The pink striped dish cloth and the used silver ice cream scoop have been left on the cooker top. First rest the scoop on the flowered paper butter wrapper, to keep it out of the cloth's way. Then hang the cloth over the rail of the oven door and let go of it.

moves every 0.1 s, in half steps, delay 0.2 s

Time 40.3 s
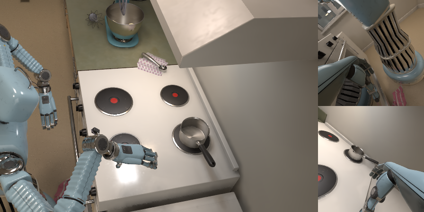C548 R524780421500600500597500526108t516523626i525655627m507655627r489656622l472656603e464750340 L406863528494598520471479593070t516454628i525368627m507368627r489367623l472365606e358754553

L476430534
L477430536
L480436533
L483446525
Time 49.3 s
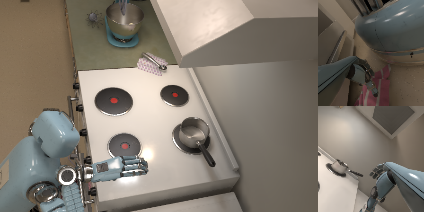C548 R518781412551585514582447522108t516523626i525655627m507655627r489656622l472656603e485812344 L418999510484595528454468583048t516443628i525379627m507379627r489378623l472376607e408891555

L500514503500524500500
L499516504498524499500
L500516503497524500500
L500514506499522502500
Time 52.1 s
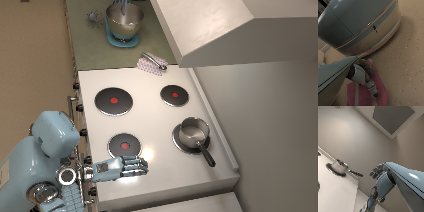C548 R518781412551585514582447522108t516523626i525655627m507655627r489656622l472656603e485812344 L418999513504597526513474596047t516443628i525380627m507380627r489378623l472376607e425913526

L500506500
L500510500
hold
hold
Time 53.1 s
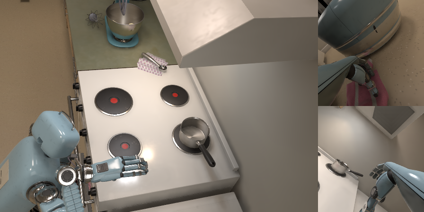C548 R518781412551585514582447522108t516523626i525655627m507655627r489656622l472656603e485812344 L418999513504597524513475596042t516441628i525383627m506383627r489381623l472378607e424915523

L501508508506500500500t500497499i500505500r500505500l500504500e492502501
Lt500497499i500505500m500505500r500505500l500505500e493502502
Lt500495499i500505500m500504501r500505500l500505500
Lt500495501i500505500m500504501r500505500l500505500
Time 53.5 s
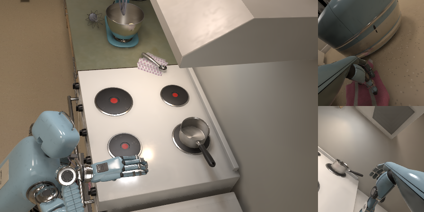C548 R518781412551585514582447522108t516523626i525655627m507655627r489656622l472656603e485812344 L418999512503597525513475596033t516437627i525388627m506387626r489386623l472382607e423915523

Lt500495501i500505501m500504502r500505500l500505500
Lt500495500i500504501m500504502r500505500l500505500
L500506506506500500500t500495499i500504500m500504501r500505500l500505500
Li500505500m500504501r500505500l500505500
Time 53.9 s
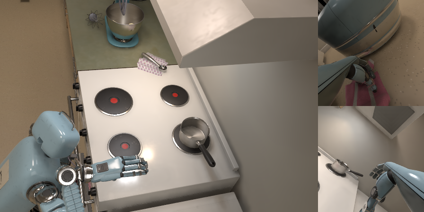C548 R518781412551585514582447522108t516523626i525655627m507655627r489656622l472656603e485812345 L418999513504597525513475596022t516431627i525393627m506392626r489392623l472388606e423915524

Li500505500m500504501r500505500l500505500
Li500505500r500505500l500505500
Lt499495499i500505500m500503501r500505500l500505500
L500504506t500495500i500505501m500503502r500505500l500505500
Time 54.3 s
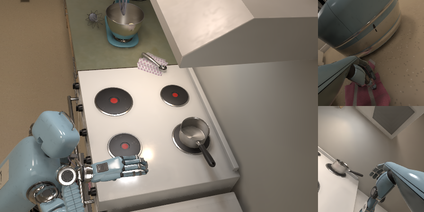C548 R518781412551585514582447522108t516523626i525655627m507655627r489656622l472656603e485812345 L418999513504596526513473595010t517424627i525399627m506397626r489398623l472394606e423915524

Li500505501m500503502r500505500l501506500
L500504506t500503500i500505500m500503502r500505500l501506500
Lt500495498i500506499m500503501r500505500l500506500
Lm500504501r500504500
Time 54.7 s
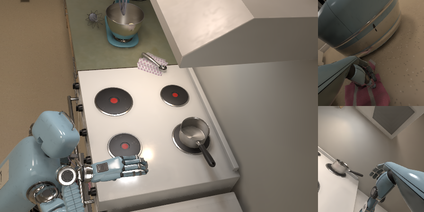C548 R518781412551585514582447522108t516523626i525655627m507655627r489656622l472656603e485812345 L418999512504596526513473595002t516421626i525405628m506400626r489404623l472401607e423915524

L500504506t500495499
Lt500504502i499502500m500503502
L500504506506500500500t500511503m500503502
Lm500503501
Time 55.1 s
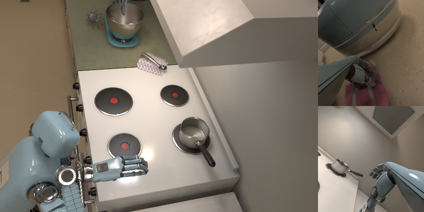C548 R518781412551585514582447522108t516523626i525655627m507655627r489656622l472656603e485812345 L418999513504596526513473595000t516419626i526408628m506405626r489410623l472406607e423915523

L501504508m500503501
Lm500504501
Lt501495499m500499501
Lt501483495i499503498m500500501
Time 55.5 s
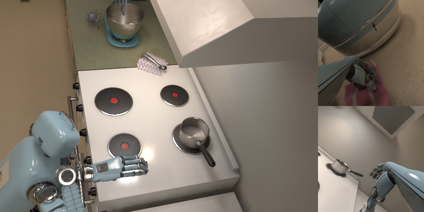C548 R518781412551585514582447522108t516523626i525655627m507655627r489656622l472656603e485812345 L418999513504596528513472595004t516429628i525410628m506407626r489410623l472407607e424914524

Lt502476492i498507497m500502499
L499506504t502476490i497510496m500504499
Lt502478491i497512496m500505499
hold
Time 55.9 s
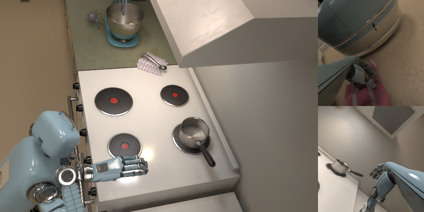C548 R518781412551585514582447522108t516523626i525655627m507655627r489656622l472656603e485812345 L418999513504596528513472595000t516421626i525409627m506408626r489410623l472407607e424914524

hold
hold
L497506503504500501500t503478491m499507500
hold
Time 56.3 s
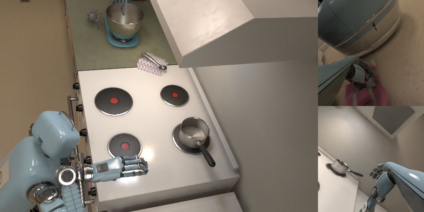C548 R518781412551585514582447522108t516523626i525655627m507655627r489656622l472656603e485812345 L419999513504596528513472595000t515420626i524409627m507408625r489410623l472407607e423915523

Lm499507499
Lt503478490
hold
hold
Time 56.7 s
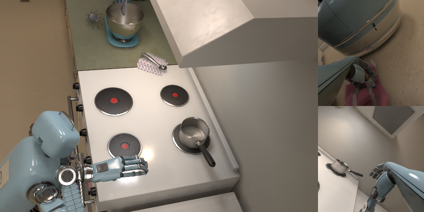C548 R518781412551585514582447522108t516523626i525655627m507655627r489656622l472656603e485812345 L418999513504596528513472595000t515420626i524409627m506409626r489410623l472407607e424915524

hold
L499492507504498498500
L499476507506496500500t503478490
L502460504504494501500
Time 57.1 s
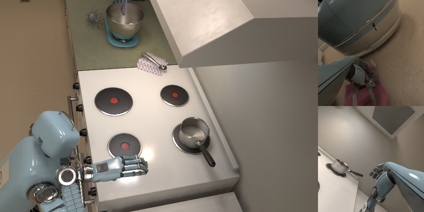C548 R518781412551585514582447522108t516523626i525655627m507655627r489656622l472656603e485812345 L418999513504596529513471595000t515420626i525409627m506408626r489410623l472407607e424913527

L499450502503492500500
L500446503501490498500
L499444504500490500500
L498440509502486501500
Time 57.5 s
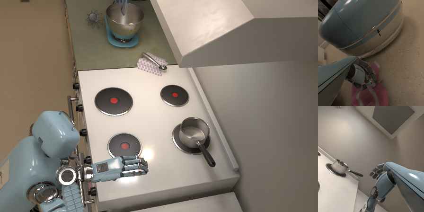C548 R518781412551585514582447522108t516523626i525655627m507655627r489656622l472656603e485812345 L418999514503595532508468594000t515420626i525409627m506408626r489410623l472407607e427905539

L496436510503480500500
L494434513503476500500
L493436515503476503500
L491438516503474503500
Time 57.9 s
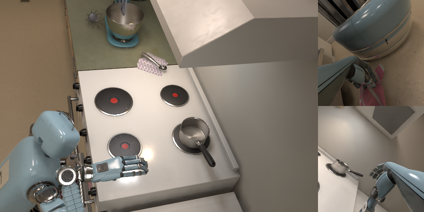C548 R518781412551585514582447522108t516523626i525655627m507655627r489656622l472656603e485812345 L417999516498594535494465594000t515419626i525409627m506408626r489410623l472407607e420889556

L491436516503474500500
L490436518503474500500
L491438516504474501500
L491442516504476501500
